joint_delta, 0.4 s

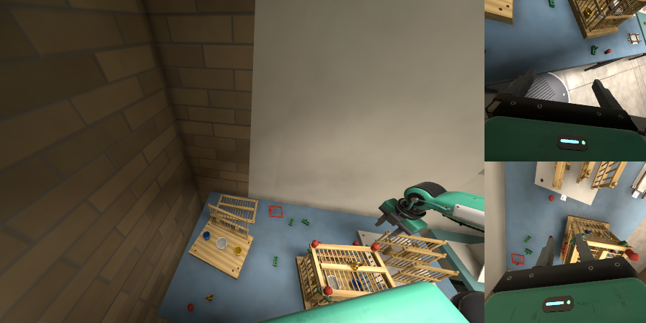R joints 73 102 -100 111 -97 64 -88, 339 -609 293, 0 0 -100, -99 -13 0, 40. L joints -44 31 -44 131 4 -36 4, 113 14 168, 30 -66 -69, -70 -64 32, 110. Torso joints 851. Base. Head -10 40. Camera 134 -17 892, 75 -13 -64, -17 -98 0

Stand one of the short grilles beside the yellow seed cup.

R467566459404564423495500 L498500500504499497500500 T497 B500500500
